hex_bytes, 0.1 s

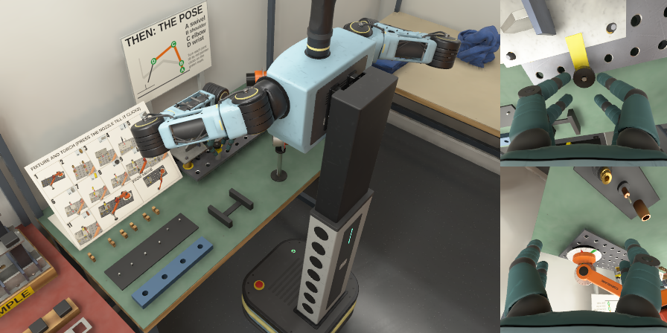R 310 946 1479, -50 87 6, -12 0 -99, 112, tips 19 -66 131, 19 66 131, -19 66 131, -19 -66 131. L -115 1028 1134, 0 100 0, 84 0 55, 35, tips 19 26 131, 19 -26 131, -19 -25 131, -19 25 131. Base. Camera 1987, 0 70 71, 100 1 0

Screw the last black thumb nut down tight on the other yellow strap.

800800800800800800000800800800800800800800800800800800800800800800800800800AF5800800800800800800800800800800800800800800800
